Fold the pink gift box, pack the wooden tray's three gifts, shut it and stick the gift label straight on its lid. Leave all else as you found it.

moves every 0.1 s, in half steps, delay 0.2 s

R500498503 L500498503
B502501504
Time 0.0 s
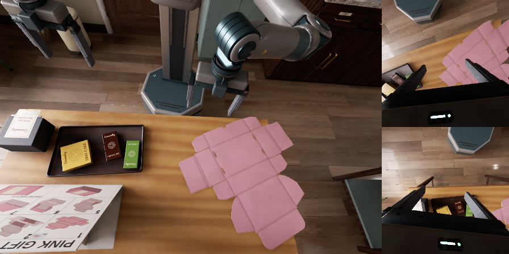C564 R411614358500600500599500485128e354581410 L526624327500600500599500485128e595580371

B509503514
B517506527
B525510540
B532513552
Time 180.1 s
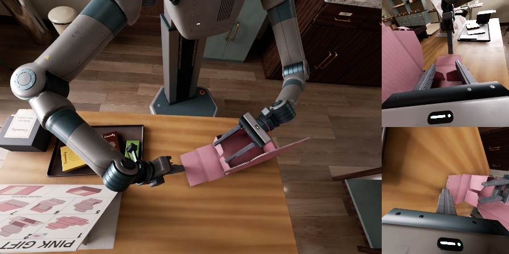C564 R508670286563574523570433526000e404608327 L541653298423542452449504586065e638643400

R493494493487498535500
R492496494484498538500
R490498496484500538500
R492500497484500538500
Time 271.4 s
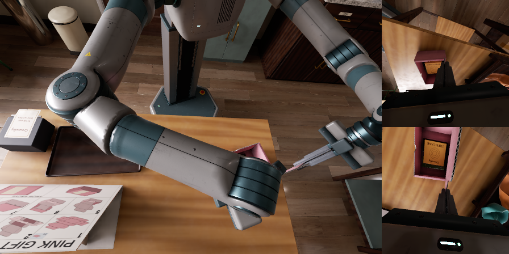C564 R537633258511599500534497406002e454577298 L602636284463590477547497412002e649599378

R496498516501538499500 L492498514499466501500
R497498517501542499500 L490498516499464501500e514510520
R499498518501542499500 L489498514499462501500
R499498518501542499500 L489498514499462501500
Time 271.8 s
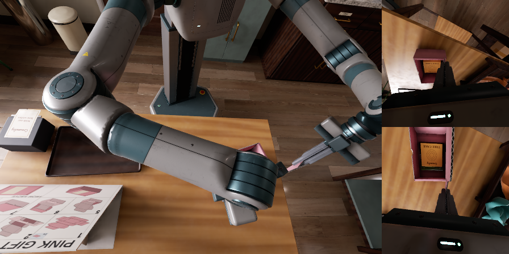C564 R536633260512599499519496402002e453577298 L601636285467590472559497419002e651600380

R500498520501542499500 L489500514499462501500
R501498518501542499500 L487498513499462501500
R503498520501542499500 L487498513499462501500
R503498520501542499500 L487498513499462501500
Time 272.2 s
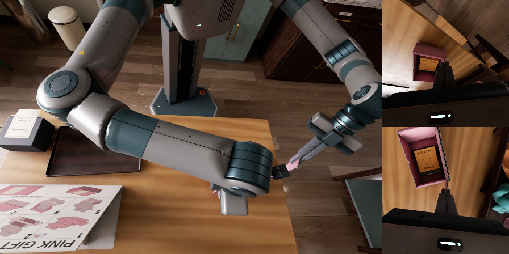C564 R536633262512599496494496400002e450577299 L599636287473590464576497435002e653602383

R504498518500542497500 L486498511499464501500
R504498518500542497500 L487498510499464501500
R506498517500542497500 L486498508499462501500
R507498518500542497500 L484498507499462501500
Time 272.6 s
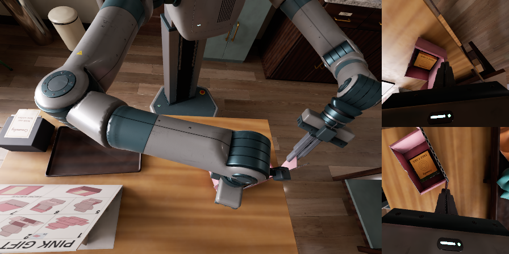C564 R537634265512599493469496405002e449577299 L597636289482589458588497454002e653604384

R507498518500542497500 L484498507499462501500
R507498518500542497500 L484500507499462501500
R508498517500542497500 L484500507499462501500
R508500517500542497500 L484500507497462503500
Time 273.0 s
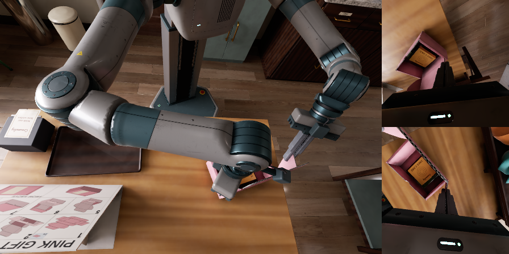C564 R538634267511599489447497415002e449577299 L595636289491588454597497475002e651606383

R510498516500542497500 L483500506497462503500
R511498514500542497500 L484500504497462503500
R511498514500542497500 L484498504497462503500e470504476
R513498513500542497500 L486498503497462503500
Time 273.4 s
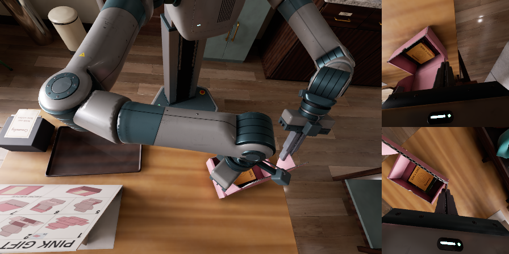C564 R539634270509599487427498431002e450578299 L592636290500588452600498498002e647608380

R513498513499542496500e520498497 L484498501496462501500
R514498511499542496500 L484500501496462501500
R514498511499542496500 L483500500496462501500
R513498510499540496500 L486500500497466503500e469498472
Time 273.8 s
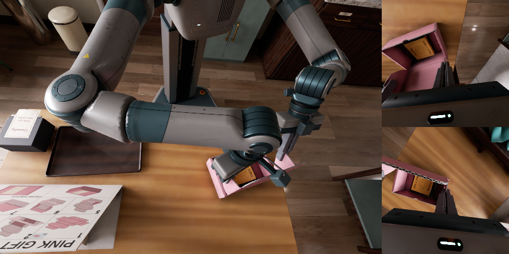C564 R541634271507598484413499451002e453578298 L590636290510587452598499520002e642608376

R510498507500528497500e517502497 L490498501497476503500
R506496506 L496498501
hold
hold
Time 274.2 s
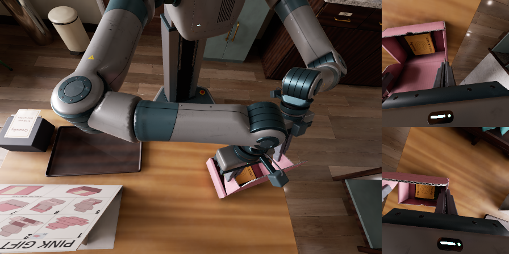C564 R543634272506598482405500470002e455579298 L587637290518587453593501538002e636608372

hold
hold
R500502508493502496500 L497504506492498497500
R499508516484504493500 L494508511483496494500
R497510520477506492500 L493512516476494493500
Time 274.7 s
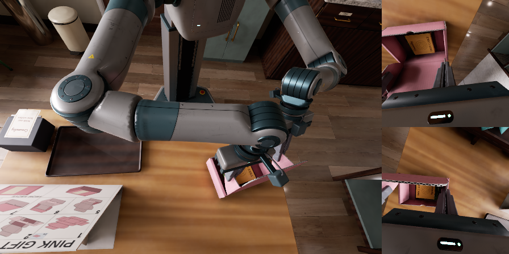C564 R543634273506598482404500471002e456578298 L587637290518587453592501538002e636608372

R496512521476506490500 L492512517475494492500
R496512518476504490500 L493514516476496493500
R496514518476502490500 L493514516475498492500
R496514518476500490500 L494514514475500492500
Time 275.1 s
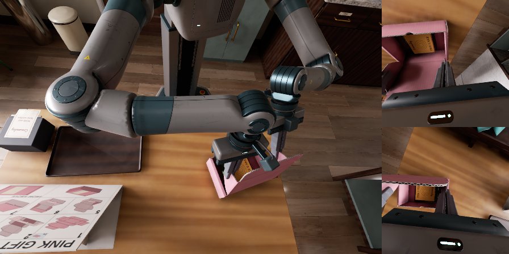C564 R543636275510595471404502474002e452580299 L586638291523580444591502541002e637612374

R496514518477500492500 L496514516476500493500e510524521
R496516516477498492500 L496514516477502492500
R494516514476496493500 L497514514476504490500
R494518514476496493500 L497516514476504490500
